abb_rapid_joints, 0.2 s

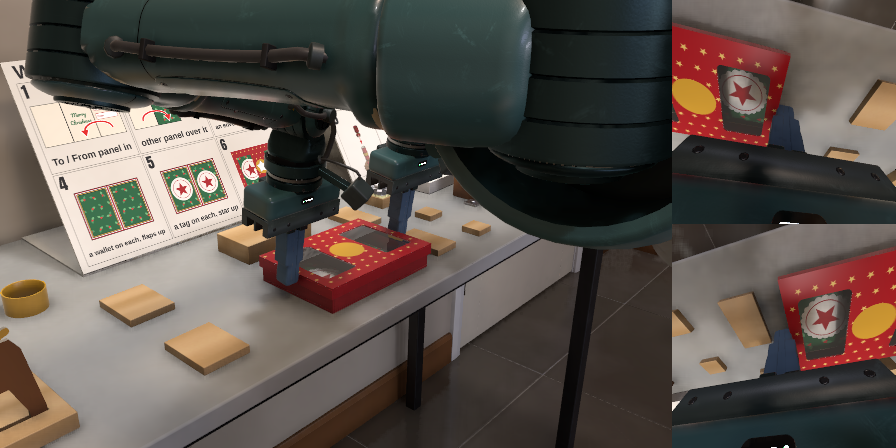R joints 88 41 -108 105 -104 69 -111, 464 -169 36, 14 0 -99, 2 100 1, 0. L joints 90 18 -110 93 -99 69 -104, 469 38 37, 13 0 -99, 3 100 1, 0. Torso joints 355. Base. Camera -86 539 398, 64 -67 -37, -73 -69 -1
T_ROB_R: MoveAbsJ [88.1,41.1,-107.6,104.7,-104.2,68.7,-111.5], vmax, fine, tool0;
T_ROB_R: g_MoveTo 0.0;
T_ROB_L: MoveAbsJ [90.1,17.8,-109.5,93.0,-98.8,69.0,-103.6], vmax, fine, tool0;
T_ROB_L: g_MoveTo 0.0;
Set_torso [354.9];
Set_base [0.0,0.0,0.0];

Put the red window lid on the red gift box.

T_ROB_R: MoveAbsJ [87.0,40.7,-107.9,104.1,-105.0,67.6,-111.4], vmax, fine, tool0;
T_ROB_L: MoveAbsJ [89.1,17.5,-110.0,92.6,-99.7,67.9,-103.3], vmax, fine, tool0;
T_ROB_L: g_MoveTo 0.1;
